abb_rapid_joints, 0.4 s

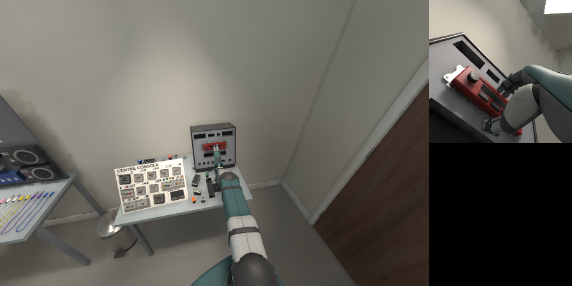R joints 22 90 52 -83 2, 808 -289 221, 93 -35 -11, 9 -7 99, 58, tips 15 10 125, 21 83 125, 4 83 125. Torso joints 707. Base. Head -28 35. Camera 18 132 916, 72 -38 -57, -47 -88 0
MoveAbsJ [22.3,90.2,52.4,-83.2,2.5], vmax, fine, tool0;
g_MoveTo 57.8;
Set_thumb [15.3,10.3,124.6];
Set_index [21.1,83.2,125.2];
Set_middle [4.1,83.0,125.1];
Set_torso [706.9];
Set_base [0.0,0.0,0.0];
Set_head [-27.8,35.0];

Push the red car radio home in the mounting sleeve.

MoveAbsJ [22.2,93.7,45.3,-79.5,2.4], vmax, fine, tool0;
g_MoveTo 58.1;
Set_thumb [15.4,10.1,124.6];
Set_index [21.0,83.4,125.2];
Set_middle [4.1,83.1,125.1];
Set_base [0.2,0.0,0.0];
